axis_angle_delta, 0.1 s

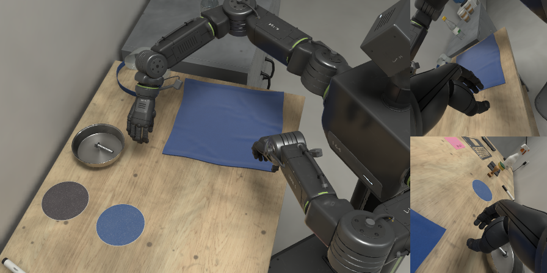R 486 -416 75, 1 0 -100, 72 69 0, 28, tips 13 19 104, 17 59 105, 3 60 105, -10 61 102, -23 62 92. L 270 -129 132, 0 0 -100, 29 96 0, 24, tips 13 -21 104, 18 -58 105, 3 -58 105, -10 -58 102, -23 -60 92. Camera 817 493 1175, -32 -57 -76, -87 49 0

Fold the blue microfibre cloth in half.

right position: -3.4 1.8 0.0; rotation: 0.15 0.16 0.98 3.1; gripper: 2.8; thumb: 0.0 0.1 0.0; index: 0.0 0.1 0.0; middle: 0.0 0.0 0.0; ring: 0.0 0.0 0.0; little: 0.0 0.1 0.0
left position: -2.0 -3.5 -2.0; rotation: -0.01 0.00 -1.00 10.0; gripper: 2.3; thumb: 0.0 0.0 0.0; index: 0.0 0.1 0.0; middle: 0.0 0.1 0.0; ring: 0.0 0.0 0.0; little: 0.0 0.0 0.0
